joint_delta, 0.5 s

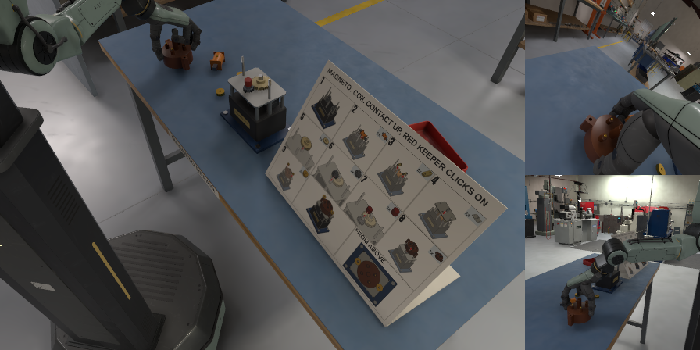R joints 4 -3 91 -27 -61 49, 532 -100 57, 0 0 -100, 70 -71 0, 83, tips 20 4 149, 31 105 150, 8 106 150, -14 51 67. Torso joints 830. Base. Camera -461 -545 738, 63 12 -77, 17 -99 -2

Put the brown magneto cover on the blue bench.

R501502463491534521490t500503500i500498500m500498500r500500500 B500500500
